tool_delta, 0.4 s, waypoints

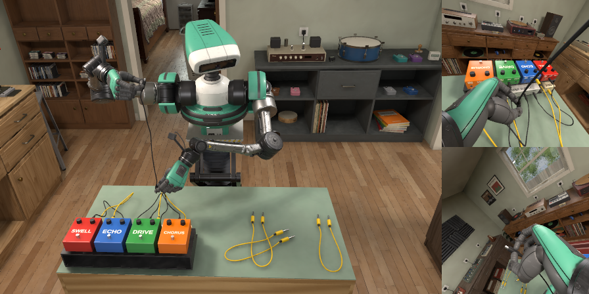R -251 433 1067, 97 26 -4, -4 0 -100, 0, tips 19 35 106, 20 55 108, 7 45 62, -10 43 56, -22 41 51. L -261 839 1069, -71 70 10, 5 -9 99, 0, tips 15 -36 124, 16 -57 125, 7 -44 66, -10 -41 57, -21 -40 52. Base. Camera 992, -2 53 85, 100 3 0

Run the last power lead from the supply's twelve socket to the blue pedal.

R476489534500495500500t500506498i500493496m500499501r500500500l501500500 L499501495499498502500t500494499i501506498m500499499r499499500l500499500 B500500500
